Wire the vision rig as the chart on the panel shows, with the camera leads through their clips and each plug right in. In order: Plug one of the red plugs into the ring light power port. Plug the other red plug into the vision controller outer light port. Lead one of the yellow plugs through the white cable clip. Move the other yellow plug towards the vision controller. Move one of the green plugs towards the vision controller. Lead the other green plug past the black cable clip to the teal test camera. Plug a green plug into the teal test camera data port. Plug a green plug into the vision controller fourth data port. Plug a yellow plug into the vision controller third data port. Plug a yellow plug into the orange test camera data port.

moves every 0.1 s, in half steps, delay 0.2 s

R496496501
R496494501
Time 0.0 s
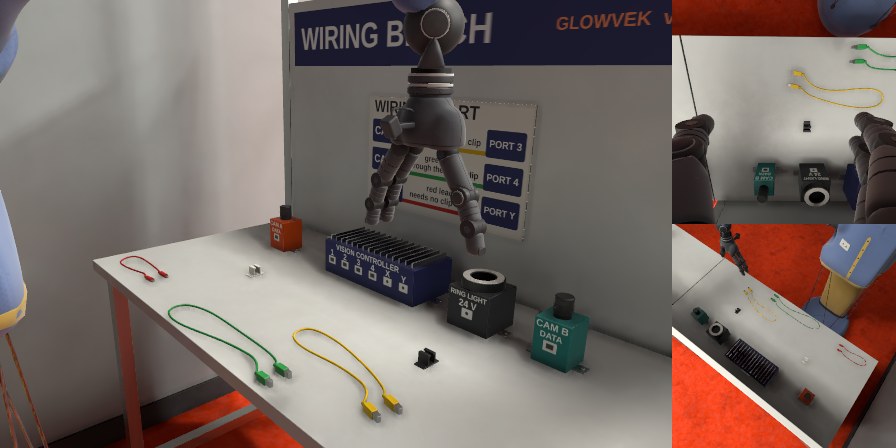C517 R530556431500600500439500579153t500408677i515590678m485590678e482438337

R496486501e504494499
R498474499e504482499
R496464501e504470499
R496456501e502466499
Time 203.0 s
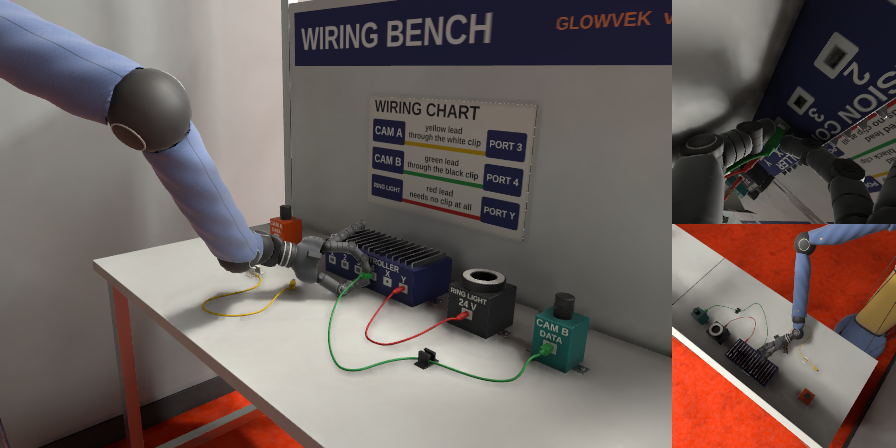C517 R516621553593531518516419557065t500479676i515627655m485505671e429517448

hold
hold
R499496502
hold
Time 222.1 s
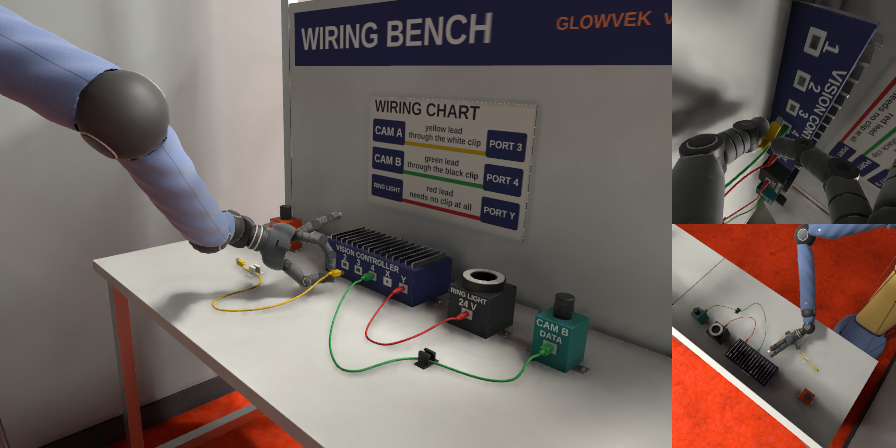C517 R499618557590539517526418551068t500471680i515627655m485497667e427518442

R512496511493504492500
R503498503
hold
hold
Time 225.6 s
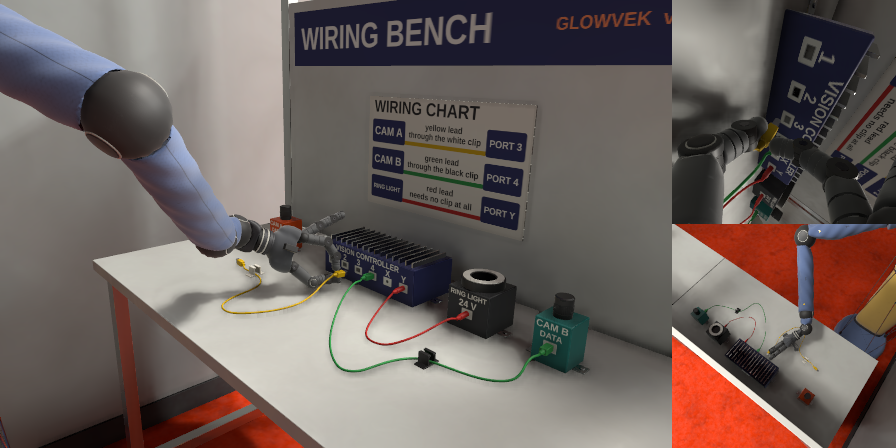C517 R497619559582545537531413539069t500469681i515627655m485495665e425514428

R456500492536468565500
R455502490530468566500
R455506488526468567500
R455506488522470569500e504490501
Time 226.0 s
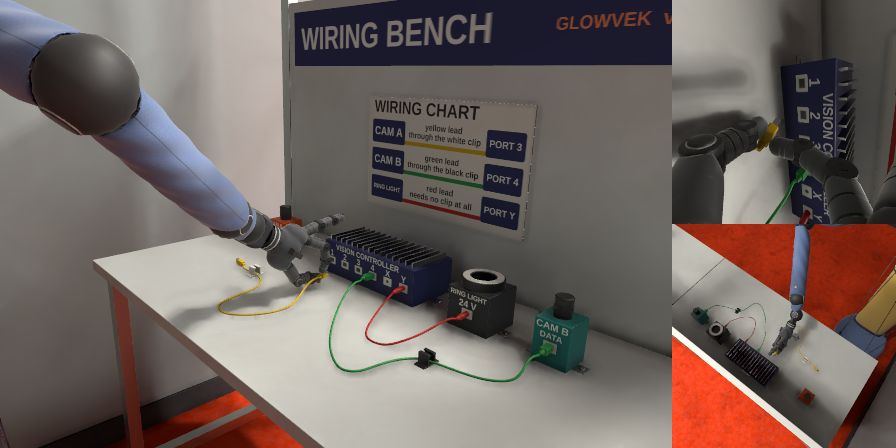C517 R488620559547559566560424525069t500469681i515627655m485495665e422504414

R455508488518470568500e511500522
R458512491515472564500e514514540
R467514493508478550500
R478516496505486532500
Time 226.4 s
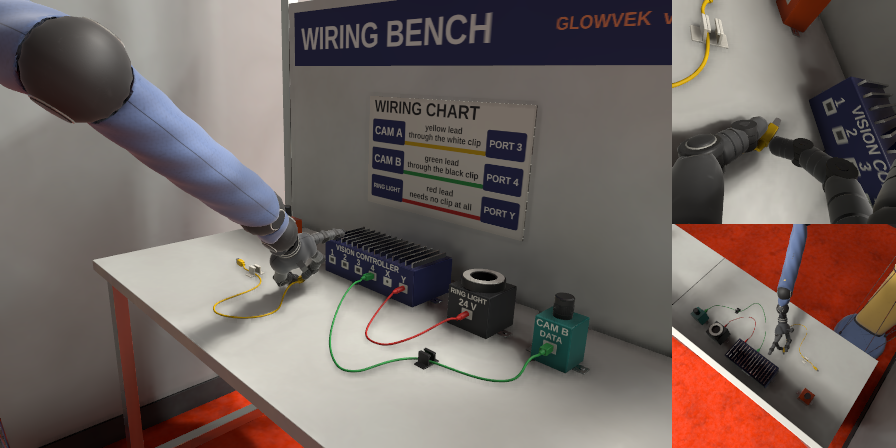C517 R478622557502559581584455530069t500469681i515627655m485495665e423503416

R487512498503492516500
R491510498
R496504501
hold
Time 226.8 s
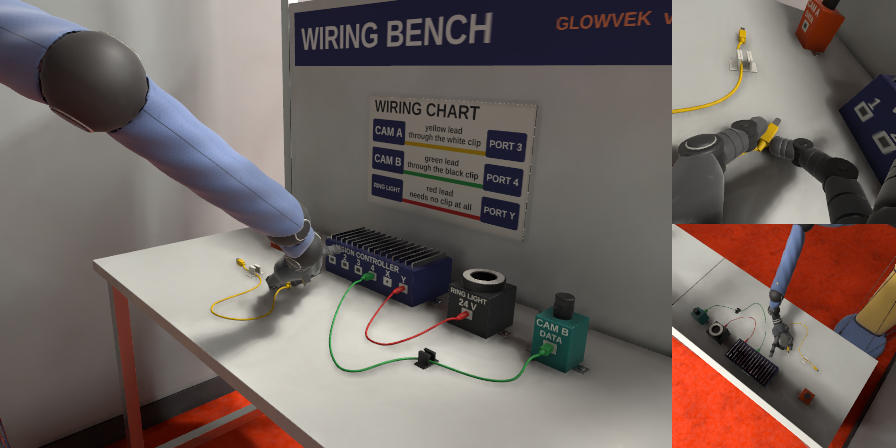C517 R474626556484555582589472536069t500469681i515627655m485495665e424506420

R496502501m500496497
Rm500494496
Rm500491493
Rt500492499m500504505
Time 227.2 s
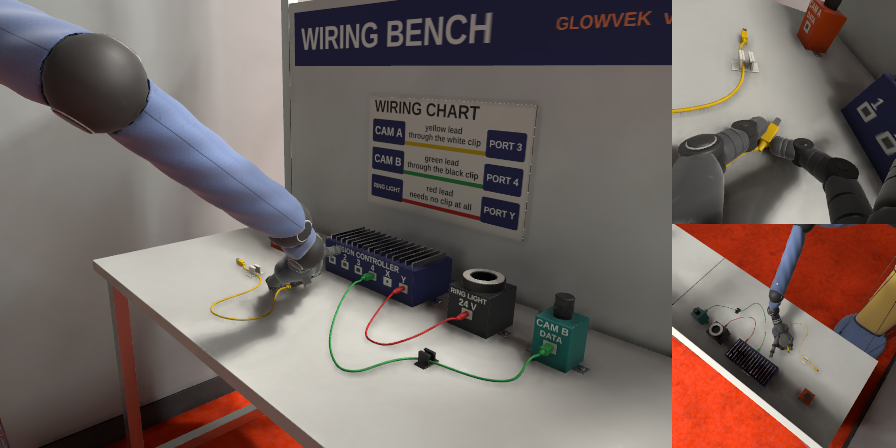C517 R473626556483555582589472537069t500470680i515627655m485497666e424507421

Rt500486499m500518509
Rt500483499
Rt500479500m500519508
Rt500481501m500509505
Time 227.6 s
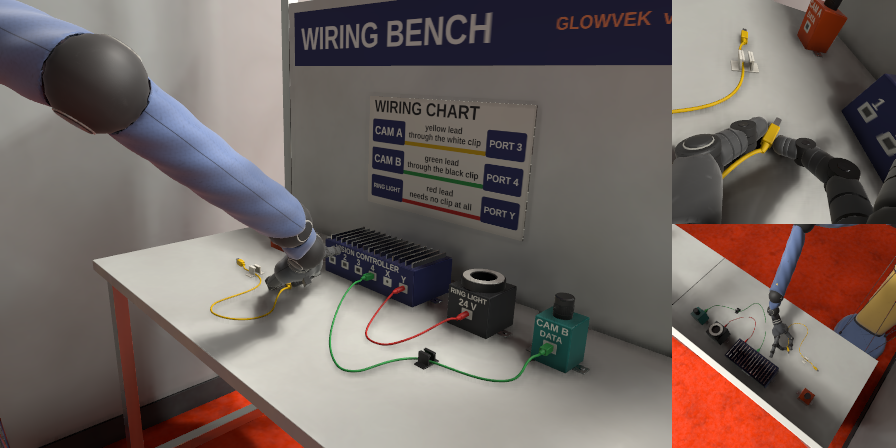C517 R474626556483555582589472537078t500466679i515627655m485506672e425507421

Rt500487502m500502502
Rt500494504m500497500
Rt500495503
hold
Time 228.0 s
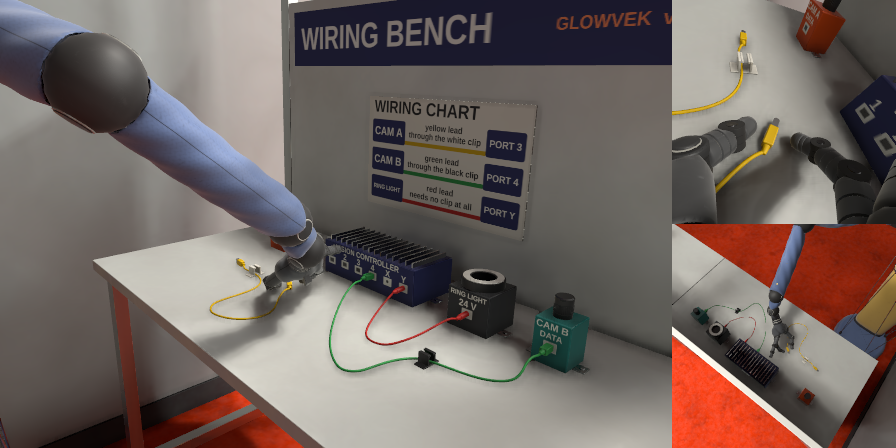C517 R474625556483554582589472537093t500457679i515627655m485518678e425506421

hold
R491486484499470498500e513498530
R489466468499444498500e528482561
R495462476499456498500e524484555
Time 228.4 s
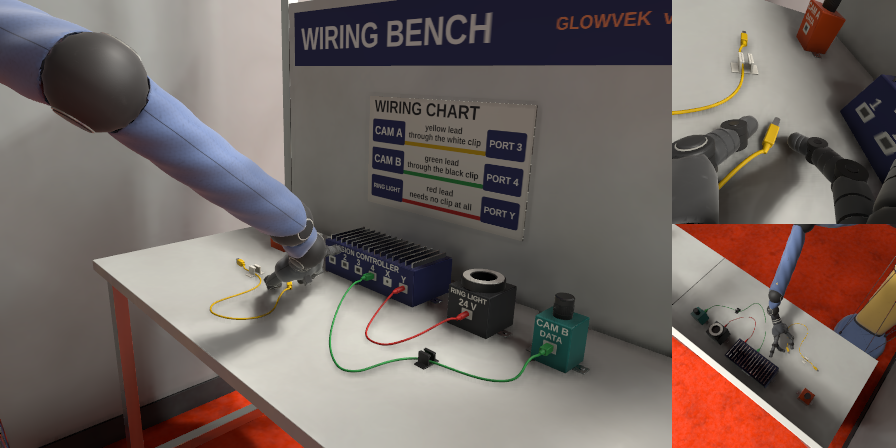C517 R473624555476555580585473544093t500456682i515627655m485515677e426506423

Re514494533
hold
R495494497m500499501
hold
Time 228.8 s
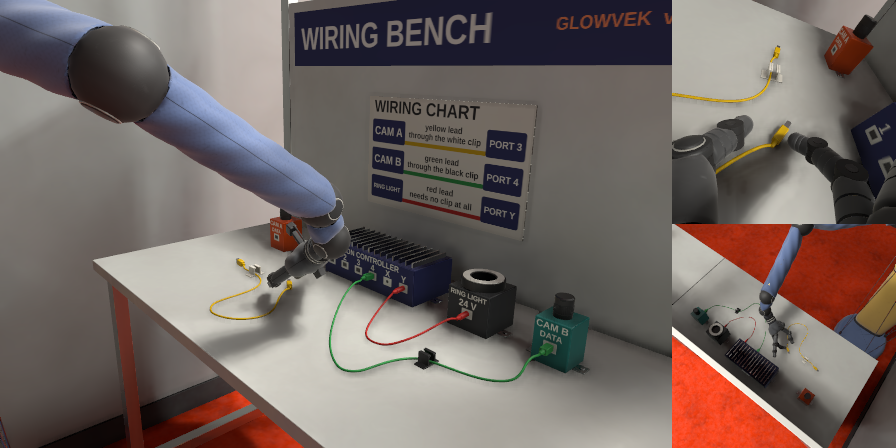C517 R472620551461555574576473559097t500452682i515627655m485515677e428503428

hold
hold
R499498502
hold
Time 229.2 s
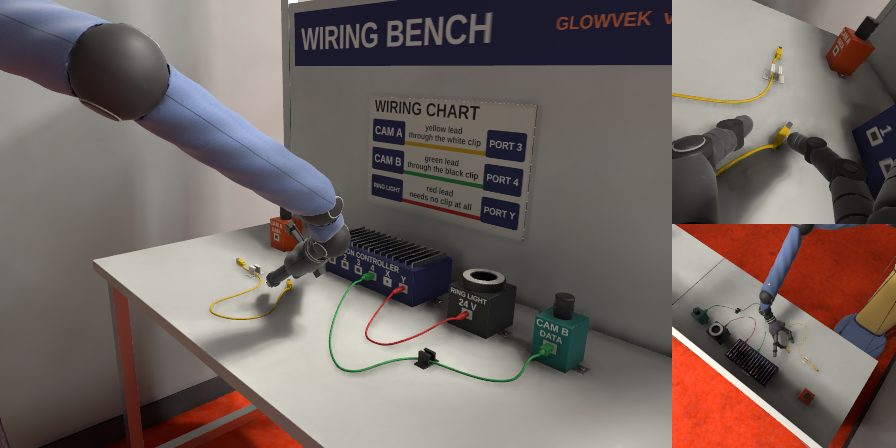C517 R472620551461555574575473560096t500452682i515627655m485514678e429503429

hold
hold
Rt500514497
Rt500516497
Rt500515496
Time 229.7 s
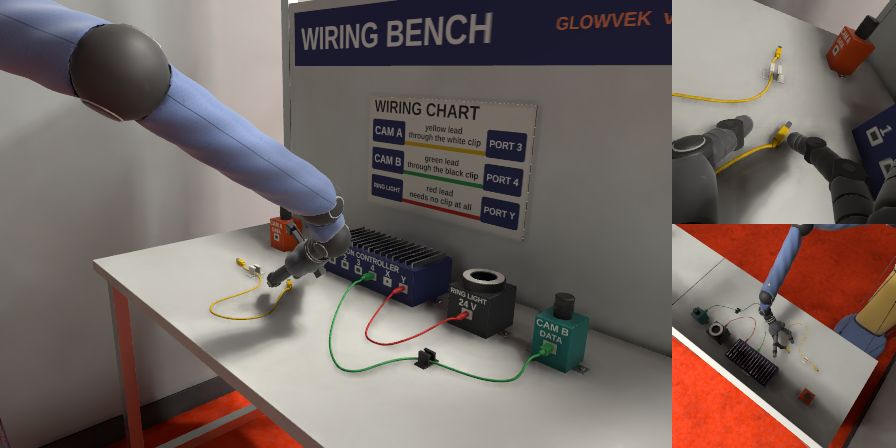C517 R472620551461555574575473560094t500455681i515627655m485514678e429503429

Rt500509497
hold
Rt500503499
hold
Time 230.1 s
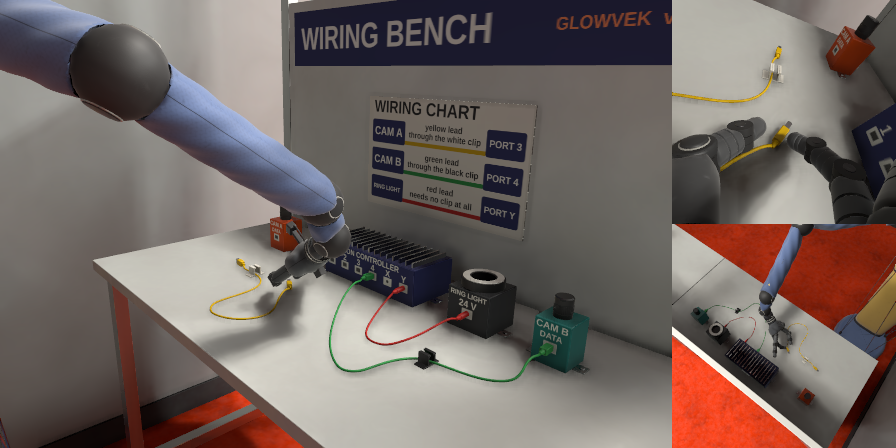C517 R472620551461555574575473560078t500470677i515627655m485514678e429503429

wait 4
R496496499
hold
hold
hold
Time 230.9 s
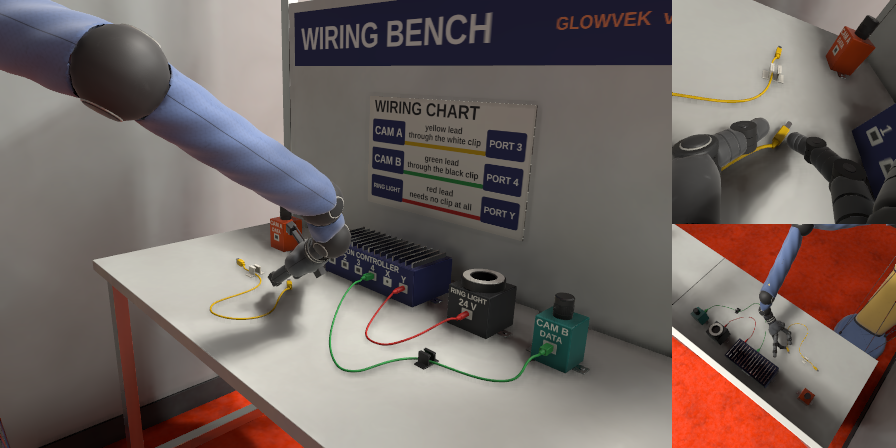C517 R472620551461555574575473560077t500472677i515627655m485514678e429503429

R496506514502504499500
R493516525502508499500
R492522523502508499500
R496520514
